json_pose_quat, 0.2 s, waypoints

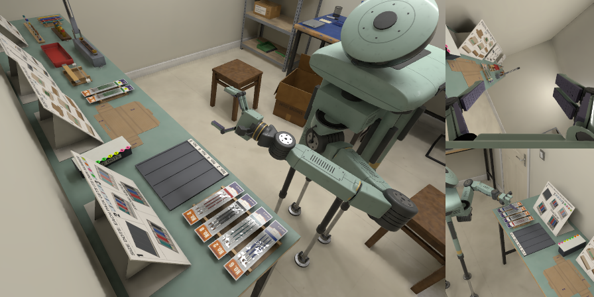R 583 -227 344, 29 -94 17, -38 5 92, 120. Base. Camera 1041 337 851, -47 -54 -70, -79 61 6
{"arm": {"position": [0.583, -0.227, 0.344], "rotation": [0.724, 0.644, -0.017, 0.245], "gripper": 0.120}, "base": [0.000, 0.000, 0.000]}

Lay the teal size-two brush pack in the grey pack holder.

{"arm": {"position": [0.656, -0.175, 0.320], "rotation": [0.657, 0.657, 0.086, 0.359]}}
